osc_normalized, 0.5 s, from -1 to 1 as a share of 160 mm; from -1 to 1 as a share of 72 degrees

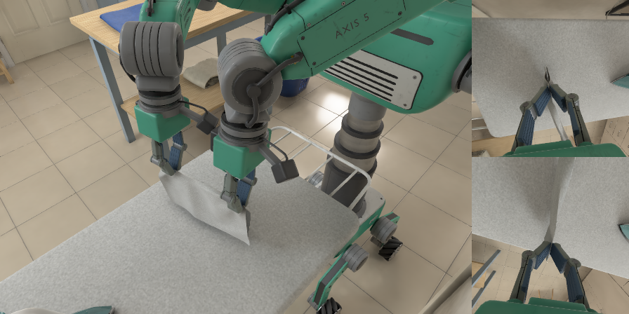R 627 -24 997, 9 3 -100, 96 26 9, 3. L 587 118 996, 15 5 -99, 95 25 16, 3. Camera 782 378 1413, -43 -57 -69, -78 63 -4

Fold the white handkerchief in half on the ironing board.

[0.000, 0.000, 0.000, 0.000, 0.000, 0.000, 0.98, 0.000, 0.000, 0.000, 0.000, 0.000, 0.000, 0.99]
